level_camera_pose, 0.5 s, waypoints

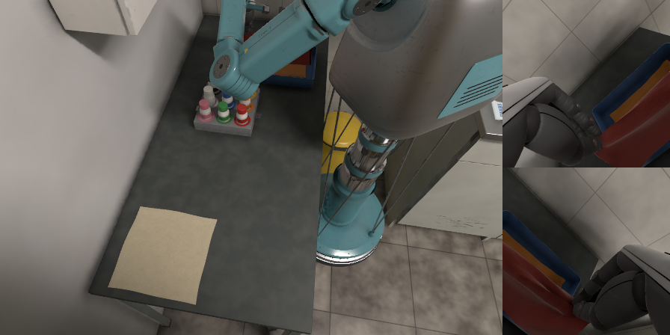R 174 650 925, 3 100 0, 17 0 99, 0, tips 14 43 123, 19 50 125, 4 52 125. L -16 650 956, -3 100 1, -16 1 -99, 0, tips 15 -39 123, 21 -52 125, 4 -49 123. Base. Camera 885, 0 84 54, 100 0 0
R544663481503600500517500599000t500500500i500500500m500500500 L496662489497600501484501401000t500500500i500500500m500500500 B500500500

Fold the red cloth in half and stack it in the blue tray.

R543664479t503515494i501487494m501495497 L496664487t502481492i499514494m500502499
